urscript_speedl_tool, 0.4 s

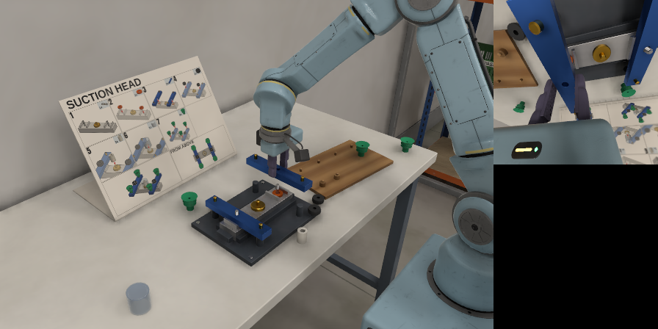R 62 559 872, 0 100 0, -68 0 -73, 29. Base. Camera 1535, 0 53 85, 100 0 0

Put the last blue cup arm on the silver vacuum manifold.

speedl(in_tool([0.001, -0.012, 0.033, -0.01, 0.00, 0.01]), a=5)
rq_move(178)
set_base([0.000, 0.000, 0.000])
